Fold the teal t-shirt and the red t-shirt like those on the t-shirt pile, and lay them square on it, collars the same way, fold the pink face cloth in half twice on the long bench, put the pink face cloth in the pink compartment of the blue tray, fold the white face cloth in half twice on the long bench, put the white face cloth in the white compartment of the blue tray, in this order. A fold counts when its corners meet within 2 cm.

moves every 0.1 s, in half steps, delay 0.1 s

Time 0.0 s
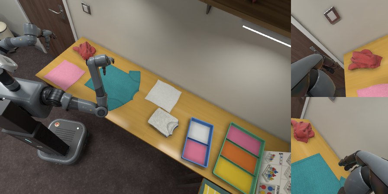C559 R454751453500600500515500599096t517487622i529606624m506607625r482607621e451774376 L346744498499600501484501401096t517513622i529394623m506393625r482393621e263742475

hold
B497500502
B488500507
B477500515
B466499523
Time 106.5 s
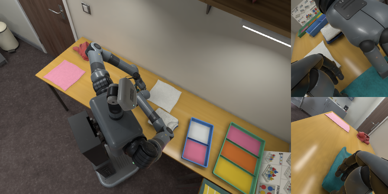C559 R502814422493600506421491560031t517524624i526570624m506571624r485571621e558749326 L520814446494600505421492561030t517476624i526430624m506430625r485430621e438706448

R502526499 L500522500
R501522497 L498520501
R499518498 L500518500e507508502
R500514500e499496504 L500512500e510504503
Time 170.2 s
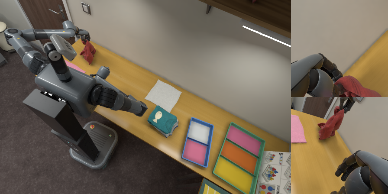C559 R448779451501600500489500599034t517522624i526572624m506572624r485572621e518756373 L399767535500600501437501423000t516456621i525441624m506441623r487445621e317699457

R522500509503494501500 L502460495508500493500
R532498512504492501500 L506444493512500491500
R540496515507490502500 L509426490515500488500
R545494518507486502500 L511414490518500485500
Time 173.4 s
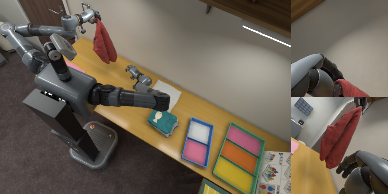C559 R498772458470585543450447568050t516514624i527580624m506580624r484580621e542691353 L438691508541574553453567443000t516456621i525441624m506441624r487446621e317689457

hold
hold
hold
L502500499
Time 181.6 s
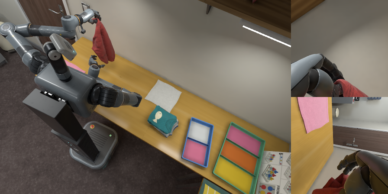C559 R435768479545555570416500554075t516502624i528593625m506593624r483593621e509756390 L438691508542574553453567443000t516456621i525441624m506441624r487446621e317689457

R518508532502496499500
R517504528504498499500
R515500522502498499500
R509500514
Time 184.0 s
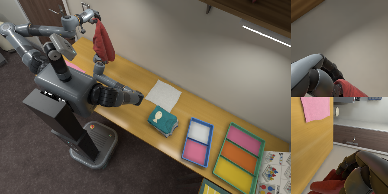C559 R441770490544552573414500552045t517516624i526577625m506578624r485578621e512753392 L438691508542574553453567443000t516456621i525441624m506441624r487446621e317689457

Rt501515498i499492499m500497499r500494500
Rt500501500i500498500m500498500r500498500
Rt500503500i500496500m500496500r500496500
Rt499501501i500497501m500494501r500495500
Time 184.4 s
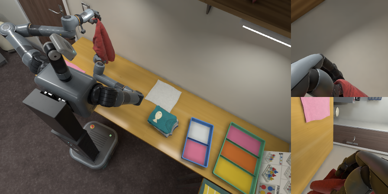C559 R441770490544552573414500552034t517523623i526572624m506575624r485573621e512753392 L438691508542574553453567443000t516456621i525441624m506441624r487446621e317689457

Rt500503500m500496500r501494500
Rt500505500i499494500m500494500r501494500
Rt500509500i499494500m500490500r501494500
Rt500504500i499494500m500495500r501494500
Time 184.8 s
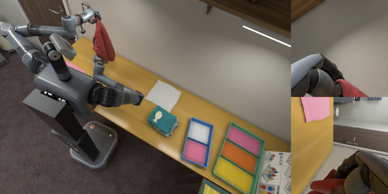C559 R441770490544552573414500552025t517526623i525567625m506568624r486566621e512753392 L438691508542574553453567443000t516456621i525441624m506441624r487446621e317689457

Rt500503500i499494500m500495500r501494500
Rt500504500i499493500m500495500r501494500
Ri499493500r501494500
Rt500504500i499493500m500495500r501494499
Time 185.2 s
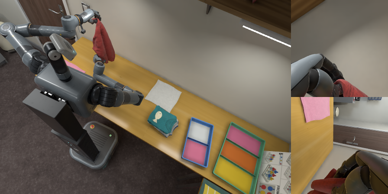C559 R441770490544552573414500552011t517532624i525559625m506560625r486558621e512753392 L438691508542574553453567443000t516456621i525441624m506441624r487446621e317689457

Rt500505500i499493499m500495500r501494499
Ri499493499m500495500r501494500
Rt500505500i499494499m500494500
Rt500505500m500494500r500496500
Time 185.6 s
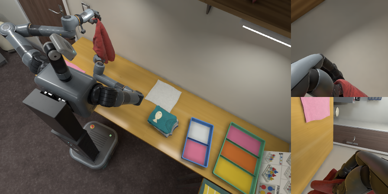C559 R441770490544552573414500552000t517536624i524552625m506554625r487551621e512753392 L438691508542574553453567443000t516456621i525441624m506441624r487446621e317689457

Rt500507500m500494500
Rt501510497i499494498m500497498
Rt503526489i499484493m500492495r500499500
Rt506539481i498477489m500487493
Rt507542478i498475487m500486493
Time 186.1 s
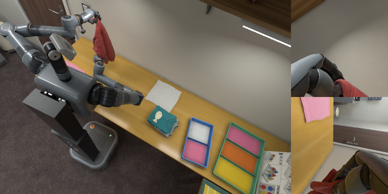C559 R441770490544552573414500552000t516538624i524551625m506551625r487548621e512753392 L438691508542574553453567443000t516456621i525441624m506441624r487446621e317689457

Rt507541478
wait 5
L498498501 B500500499
B496500492
B488500476
R501498497 L502500495 B479501457
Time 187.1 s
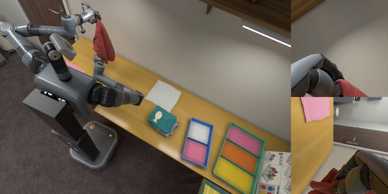C559 R441770489544552573415500552000t516539624i524551625m506550625r487548621e512753391 L439691508542574553453567443000t516456621i525441624m506441624r487446621e317689456

R502496493500500500500 L502496489 B472502443
R503496490 B469502437
L501496491 B470502441
B474501451
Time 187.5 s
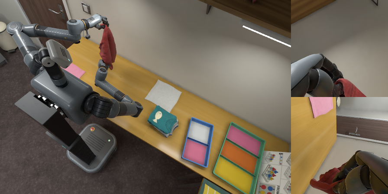C559 R455770473555553565424500565000t516539624i524551625m506550625r487548621e509753366 L456691492549574546445567451000t516456621i525441624m506441624r487446621e327689460

B482501467
L497502510 B492500486
R498502507 L499502509
hold
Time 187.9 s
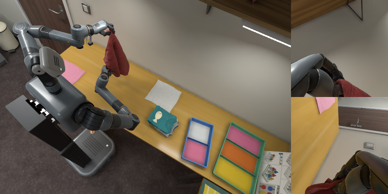C559 R462769460562552559431500572000t516539624i524551625m506550625r487548621e505753347 L465691478554574540440567458000t516456621i525441624m506441624r487446621e335690462

hold
hold
hold
hold
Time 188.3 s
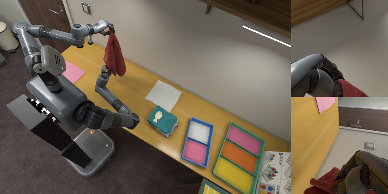C559 R462770462561553559431500572000t516539624i524551625m506550625r487548621e505753349 L464692480554574540440567457000t516456621i525441624m506441624r487446621e334689462

hold
hold
hold
hold
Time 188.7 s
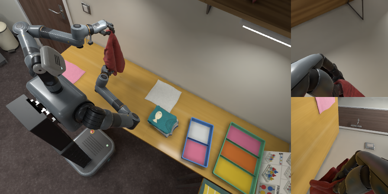C559 R462770461561553559431500572000t516539624i524551625m506550625r487548621e505753349 L464691480554574540440567457000t516456621i525441624m506441624r487446621e334689462

hold
hold
hold
hold
